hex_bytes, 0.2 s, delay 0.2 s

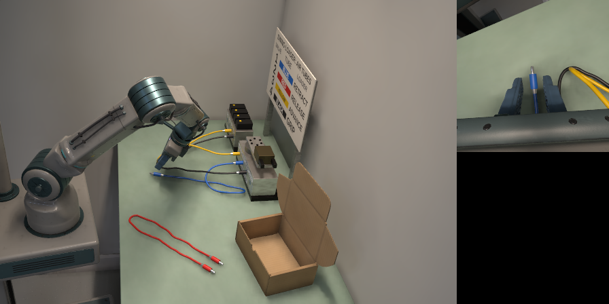R -128 994 1367, -48 88 7, 13 -1 99, 28. Base. Camera 1913, 6 56 83, 99 -10 0

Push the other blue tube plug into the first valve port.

7A48028A88267F77EFBFB800800800
